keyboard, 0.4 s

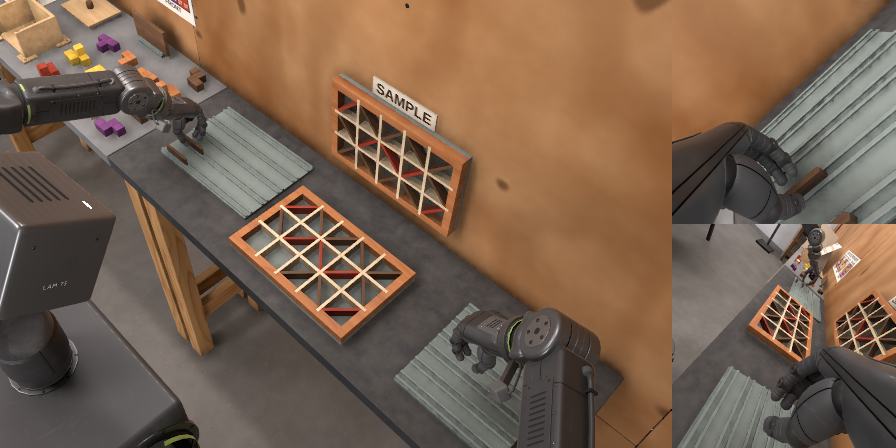R 198 864 453, 0 100 0, -57 0 82, 14, tips 13 26 104, 20 53 105, 5 53 105, -9 33 55, -17 33 50. L -296 958 1012, 0 100 0, -69 0 -72, 15, tips 12 -25 105, 20 -53 105, 5 -53 105, -8 -34 56, -18 -33 50. Base. Camera 995, 0 78 63, 100 0 0

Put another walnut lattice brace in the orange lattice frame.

L> a1 f6 w1
